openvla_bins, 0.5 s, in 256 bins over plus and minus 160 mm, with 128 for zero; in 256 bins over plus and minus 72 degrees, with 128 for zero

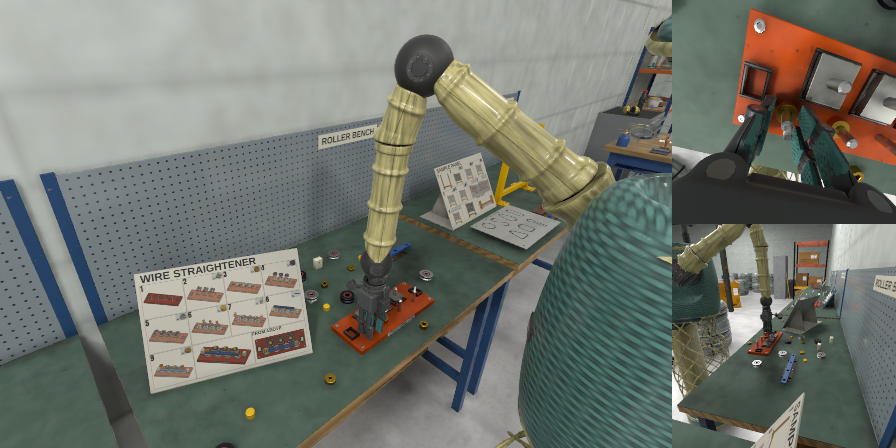R 102 304 1068, -2 88 47, 74 -30 60, 32. Base. Camera 808, 2 -89 -46

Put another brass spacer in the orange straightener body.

105 70 143 128 128 128 103 128 128 128
